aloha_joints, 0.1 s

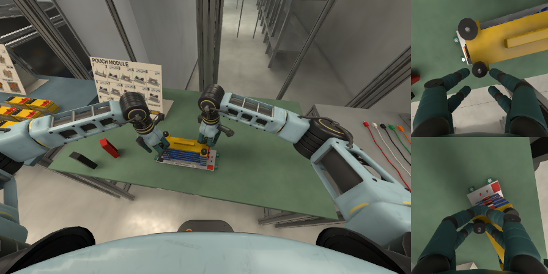R joints 69 18 -76 93 -110 98 105, 452 -18 137, 0 -1 -100, -83 56 0, 0, tips 19 -3 130, 19 6 130, -19 17 130, -19 -17 131. L joints 75 57 -85 118 -100 88 -53, 412 198 138, -1 0 -100, -41 -91 0, 33, tips 18 24 131, 19 -24 131, -19 -24 131, -19 24 131. Torso joints 783. Base. Head 0 54. Camera 129 1 622, 58 0 -82, 0 -100 0
[1.316, 0.990, -1.484, 2.064, -1.752, 1.531, -0.926, 0.29, 0.018, 0.024, 0.131, 0.019, -0.024, 0.131, -0.019, -0.024, 0.131, -0.019, 0.024, 0.131, 1.202, 0.315, -1.332, 1.619, -1.923, 1.703, 1.828, 0.00, 0.019, -0.003, 0.130, 0.019, 0.006, 0.130, -0.019, 0.017, 0.130, -0.019, -0.017, 0.131, 0.783, 0.000, 0.000, 0.000, 0.002, 0.950]

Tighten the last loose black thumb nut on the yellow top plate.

[1.316, 0.991, -1.484, 2.067, -1.753, 1.531, -0.925, 0.29, 0.018, 0.025, 0.131, 0.019, -0.024, 0.131, -0.019, -0.024, 0.131, -0.019, 0.024, 0.131, 1.201, 0.317, -1.331, 1.623, -1.922, 1.704, 1.835, 0.00, 0.019, 0.023, 0.111, 0.019, -0.031, 0.100, -0.019, -0.023, 0.103, -0.019, 0.024, 0.103, 0.783, 0.000, 0.000, 0.000, 0.002, 0.950]
